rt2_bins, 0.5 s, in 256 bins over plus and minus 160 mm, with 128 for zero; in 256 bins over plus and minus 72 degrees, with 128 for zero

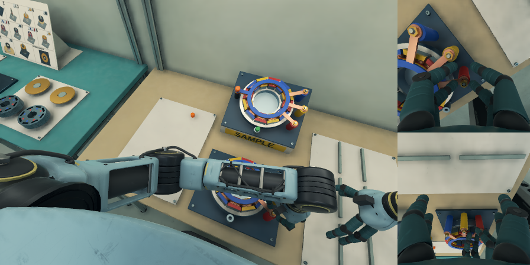R 351 -291 987, 0 26 -97, -100 1 0, 112, tips 19 -66 132, 19 66 131, -19 66 131, -19 -66 131. L 309 -148 969, 8 -7 -99, -64 -77 0, 20, tips 19 18 131, 19 -18 131, -19 -18 131, -19 18 132. Base. Camera 118 24 1530, 51 21 -83, 38 -93 0

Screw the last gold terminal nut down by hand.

0 128 128 128 128 128 128 0 128 128 128 128 128 128 128 128 128 128 128 128 129 128 127 129 129 129 210 128 128 128 128 128 128 128 128 128 128 128 128 128 128 128
